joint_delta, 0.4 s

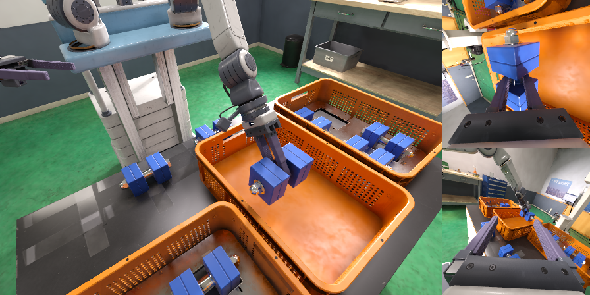R joints 72 40 132 56 90 -4, 529 -294 356, 62 78 -7, 78 -60 18, 80. L joints -17 66 67 126 -14 -24, 966 23 176, 65 0 -76, -76 0 -65, 27. Torso joints 730. Camera 1148 -256 551, -60 41 -69, 58 81 -3

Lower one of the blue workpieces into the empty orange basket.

R500500500500500500500 L572650328664531283473
